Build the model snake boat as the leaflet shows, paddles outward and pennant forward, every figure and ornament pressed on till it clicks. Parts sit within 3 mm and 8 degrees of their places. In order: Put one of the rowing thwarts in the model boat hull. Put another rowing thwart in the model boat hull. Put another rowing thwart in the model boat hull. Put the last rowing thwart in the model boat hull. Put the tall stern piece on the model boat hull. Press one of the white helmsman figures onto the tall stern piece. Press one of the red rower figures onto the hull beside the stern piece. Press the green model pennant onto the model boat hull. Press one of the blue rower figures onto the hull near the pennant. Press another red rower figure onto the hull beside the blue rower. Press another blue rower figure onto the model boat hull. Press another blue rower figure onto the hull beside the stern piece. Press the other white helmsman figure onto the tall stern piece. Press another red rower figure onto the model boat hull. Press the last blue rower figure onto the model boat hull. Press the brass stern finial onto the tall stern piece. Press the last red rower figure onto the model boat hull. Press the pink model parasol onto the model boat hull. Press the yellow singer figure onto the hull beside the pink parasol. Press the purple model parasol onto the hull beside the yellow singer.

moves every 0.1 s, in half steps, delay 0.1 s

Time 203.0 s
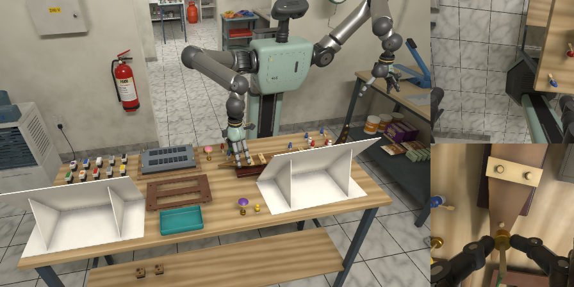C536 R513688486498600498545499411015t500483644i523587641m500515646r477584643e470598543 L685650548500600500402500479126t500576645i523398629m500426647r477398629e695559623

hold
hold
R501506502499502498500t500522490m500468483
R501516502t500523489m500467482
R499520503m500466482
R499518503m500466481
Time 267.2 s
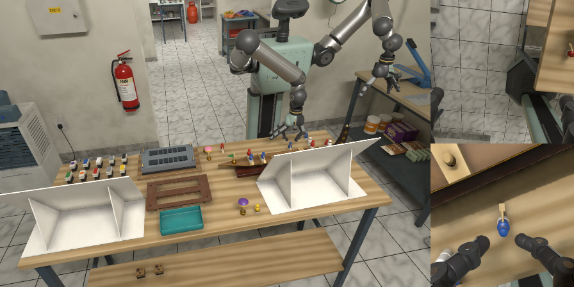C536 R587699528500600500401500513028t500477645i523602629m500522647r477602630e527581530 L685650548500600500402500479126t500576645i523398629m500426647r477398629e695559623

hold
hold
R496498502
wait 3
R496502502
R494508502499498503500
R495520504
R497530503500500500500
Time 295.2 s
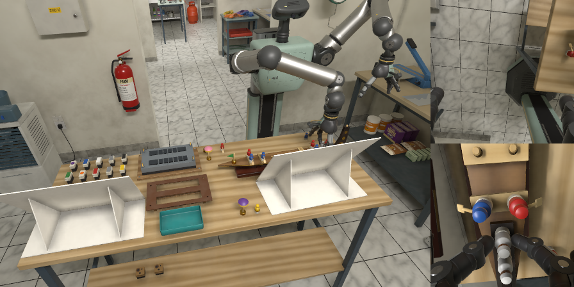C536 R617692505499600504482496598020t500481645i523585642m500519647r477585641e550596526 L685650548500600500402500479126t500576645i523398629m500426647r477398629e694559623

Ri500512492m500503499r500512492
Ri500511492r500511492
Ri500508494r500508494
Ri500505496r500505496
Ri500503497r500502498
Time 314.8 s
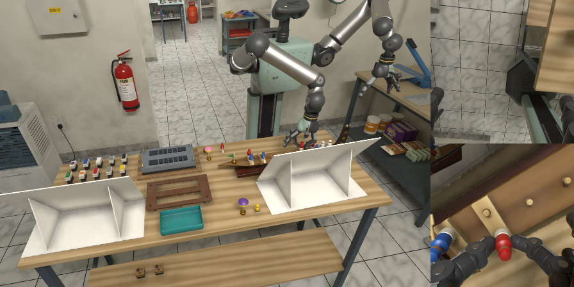C536 R593693505492600501404492526013t500485645i523579645m500516646r477578645e537584529 L685650548500600500402500479126t500576645i523398629m500426647r477398629e695559623

Rt500504499m500495499r500503499
Rt500501500i500501500m500498500r500501500
Rt500499500i500499501m500500499r500498501
R498498501m500501500
Rt500499500
Ri500499500m500501500
Rt500497500m500503500
Rt500496500m500504500
Rt500496500i500503498m500503500r500503499
Rt500496500i500513493m500501500r500513493
Ri500517490r500519489
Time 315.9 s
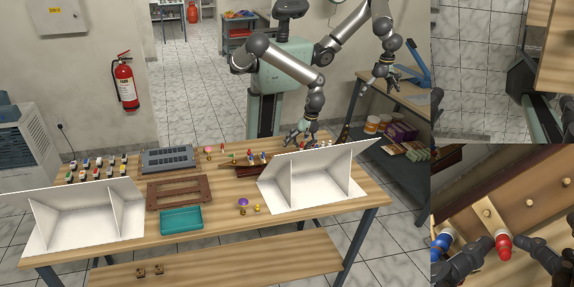C536 R593693505492600501404492526023t500480645i523579645m500521647r477579645e537584529 L685650548500600500402500479126t500576645i523398629m500426647r477398629e695559623

Ri500516490r500518488
Ri500513490r500513491
Ri500509493r500508493
Ri500506495r500505496
Rr500502498
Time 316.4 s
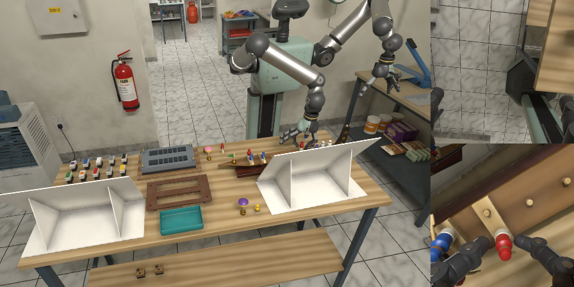C536 R593693505492600501404492526025t500478645i523600631m500521647r477601631e537584529 L685650548500600500402500479126t500576645i523398629m500426647r477398629e695559623

Ri500502499r500504497
Rr500503497
Rr500502498
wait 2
R497496503t500499500m500501500
R497492503
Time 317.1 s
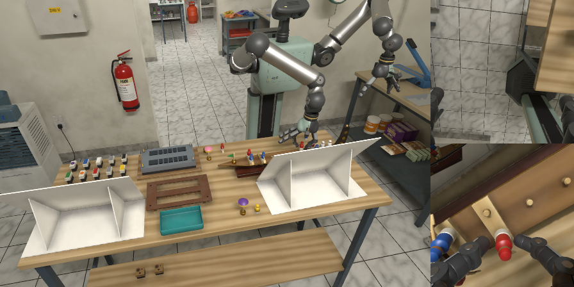C536 R593693505492600501404492526025t500477645i523602629m500521647r477603629e537583529 L685650548500600500402500479126t500576645i523398629m500426647r477398629e695559623

R498484501
R498480501
R499474503
R497470503
R496470502
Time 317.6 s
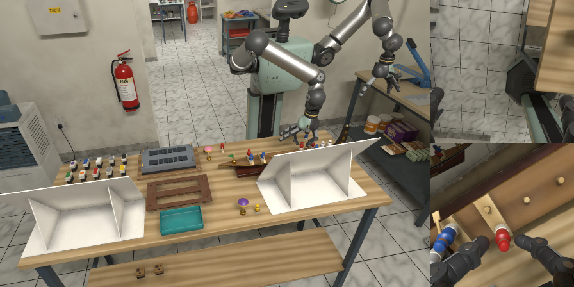C536 R593688505492600501404492526027t500477645i523602629m500522647r477603629e536580531 L685650548500600500402500479126t500576645i523398629m500426647r477398629e695559623

R496474502
R496478502
R498480501
R499486503
R498490505
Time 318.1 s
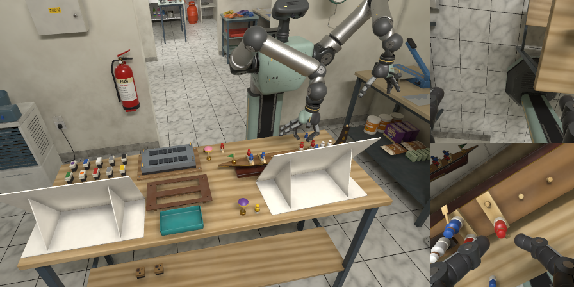C536 R593682505492600501404492526027t500477645i523602629m500522647r477603629e535578532 L685650548500600500402500479126t500576645i523398629m500426647r477398629e695559623

R499492509500510500500
R501492513500520500500
R501494519500530500500
R502496525500536500500
R503496529498538501500
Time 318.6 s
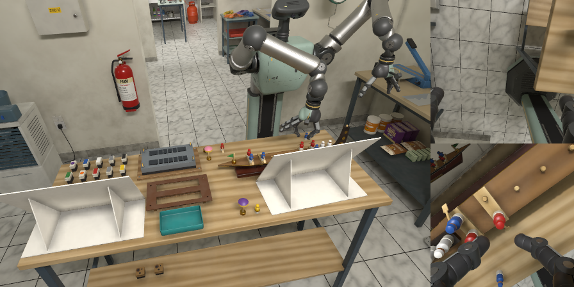C536 R594680508492600502410492542027t500477645i523602629m500522647r477603629e534578532 L685650548500600500402500479126t500576645i523398629m500426647r477398629e695559623

R504494531498538501500
R505496533501538502500
R507498534501538502500
R509498531500536500500e504504498
R507498527498536501500
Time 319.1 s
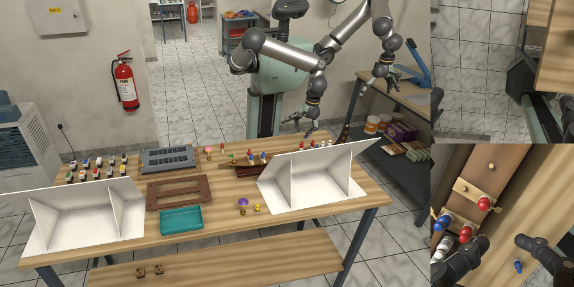C536 R596680516492600505431491572027t500477645i523602629m500522647r477603629e533580531 L685650548500600500402500479126t500576645i523398629m500426647r477398629e695559623

R507498527498538501500
R507500527500538500500
R505500524500538500500
R506500526498538501500
R509500527498538501500
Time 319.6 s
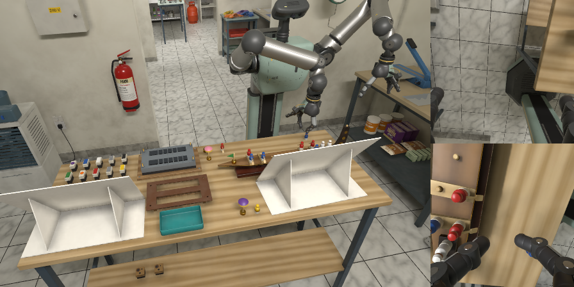C536 R599680523493600506461492592027t500477645i523602629m500522647r477603629e533582529 L685650548500600500402500479126t500576645i523398629m500426647r477398629e695559623

R509502527498538501500
R508502525500538500500
R508504525500538500500
R508504525498538501500
R509504527498536501500
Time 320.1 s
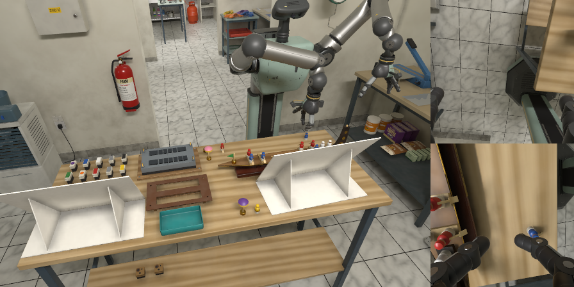C536 R602681530495600507496493600027t500477645i523602629m500522647r477603629e534586527 L685650548500600500402500479126t500576645i523398629m500426647r477398629e695559623

R509504527498538501500e507506497
R508504525498538501500
R510504524498536501500e510504498
R510506524497536499500e511492506
R509506522497538499500e511492506
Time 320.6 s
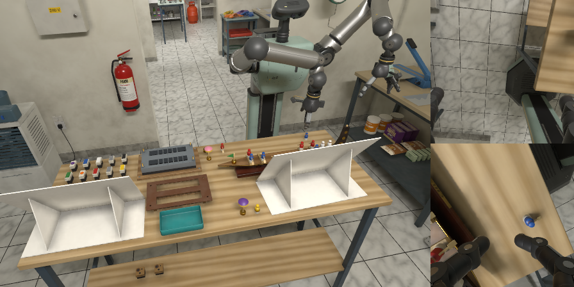C536 R605682536497600506531495595027t500477645i523602629m500522647r477603629e537586527 L685650548500600500402500479126t500576645i523398629m500426647r477398629e695559623

R507506521498538501500e511504500
R508506520498538501500
R508508518498538501500
R508508518497538499500
R507508517497538499500
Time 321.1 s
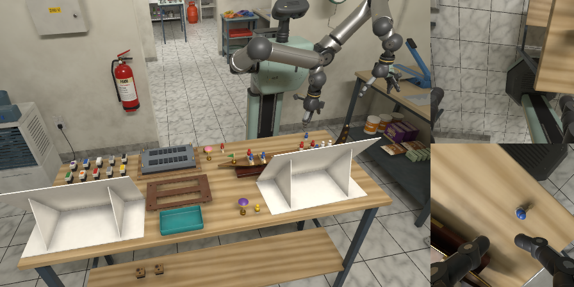C536 R608685541498600505563497577027t500477645i523602629m500522647r477603629e540588527 L685650548500600500402500479126t500576645i523398629m500426647r477398629e695559623

R506510515497538499500
R504510516498536501500
R505512513496536502500
R507516512496538500500
R505520513497538499500e514514497
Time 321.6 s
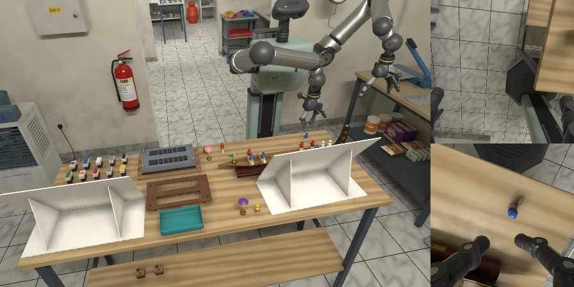C536 R610688545499600502586500551027t500477645i523602629m500522647r477603629e543593525 L685650548500600500402500479126t500576645i523398629m500426647r477398629e695559623

R503520514497538499500
R503522512497536499500e518508501
R505524511498534501500e523496508
R504522509498522501500e520496507
R504522509
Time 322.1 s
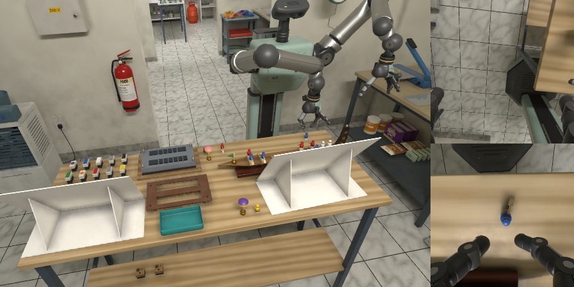C536 R612694548499600500598501519027t500477645i523602629m500522647r477603629e548593526 L685650548500600500402500479126t500576645i523398629m500426647r477398629e695559623

R501520508
R500516504
R499510503
R499506503
hold
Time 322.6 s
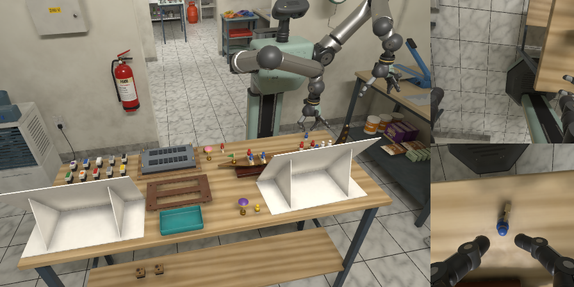C536 R613699549499600500598501518027t500477645i523602629m500522647r477603629e550596526 L685650548500600500402500479126t500576645i523398629m500426647r477398629e695559623

hold
R499498503
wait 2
R499502503499500498500
R499508503
R498520501
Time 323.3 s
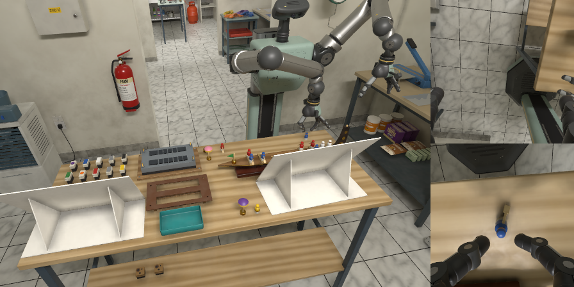C536 R613700549500600500598500518027t500477645i523602629m500522647r477603629e550597525 L685650548500600500402500479126t500576645i523398629m500426647r477398629e695559623

R498530501
R498530501
R498524501
R496520502
R496514502
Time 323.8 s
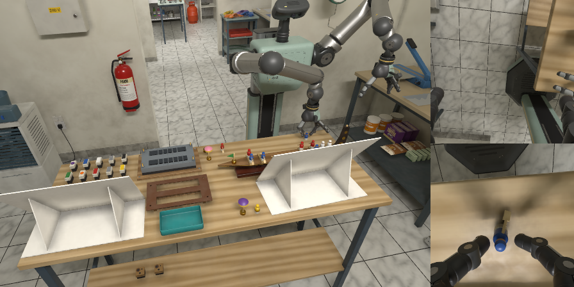C536 R613707549500600500598500518027t500477645i523602629m500522647r477603629e552602524 L685650548500600500402500479126t500576645i523398629m500426647r477398629e695559623

R498510501
R499508503
R499506503
hold
R498500501
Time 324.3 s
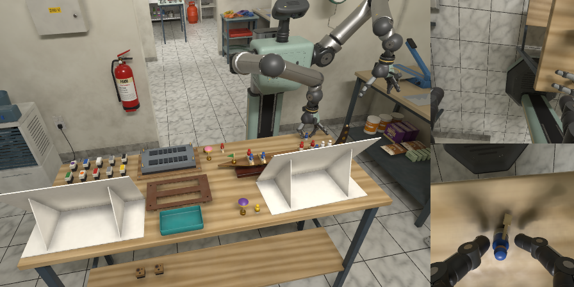C536 R613710549500600500598500518027t500477645i523602629m500522647r477603629e553603524 L685650548500600500402500479126t500576645i523398629m500426647r477398629e695559623

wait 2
Rt500502500m500498500
Rt500505500m500495500
Rm500495500
Rt500505500m500495500
Rt500505500m500495500
Rt500505500m500495500
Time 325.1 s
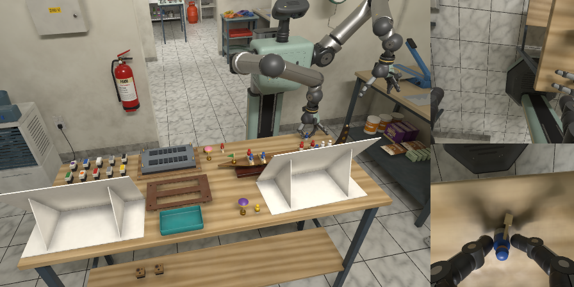C536 R613710549500600500598500518016t500482645i523602629m500516647r477603629e553603524 L685650548500600500402500479126t500576645i523398629m500426647r477398629e695559623

Rt500501500m500499500
Rt500507497i500499501m500489495r500498502
Rt500514494i500496503m500479490r500494505
Rt500519491i500493506m500472485
Rr500494505
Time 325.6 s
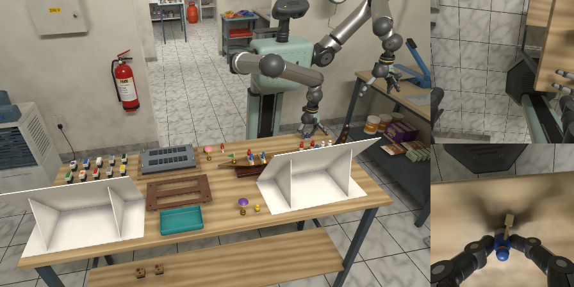C536 R613710549500600500598500518012t500484645i523599632m500514646r477598633e553603524 L685650548500600500402500479126t500576645i523398629m500426647r477398629e695559623

Ri500494505m500473486r500494505
Ri500494505r500494505
Ri500494505r500493505
hold
hold
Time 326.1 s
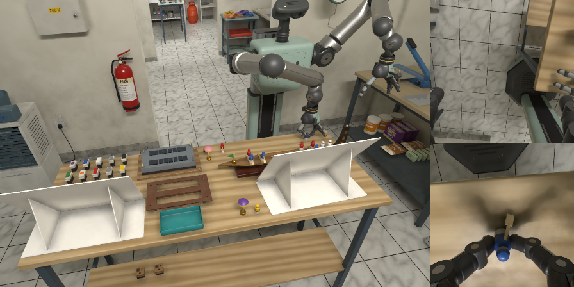C536 R613710549500600500598500518011t500485644i523590639m500514646r477590639e553603524 L685650548500600500402500479126t500576645i523398629m500426647r477398629e695559623

Ri500498501r500497502
hold
hold
R496496502
R496494502
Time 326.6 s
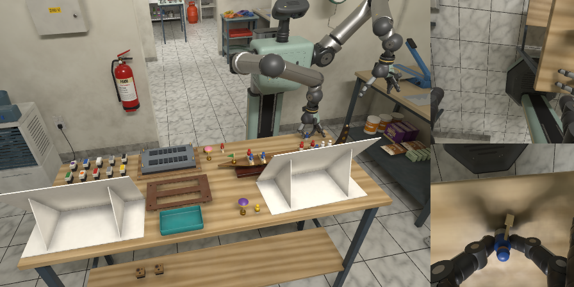C536 R613710549500600500598500518011t500485644i523584643m500514646r477587641e553603524 L685650548500600500402500479126t500576645i523398629m500426647r477398629e695559623

R498488501
R499484503
R499480503e498482505
R496476502
R498472501
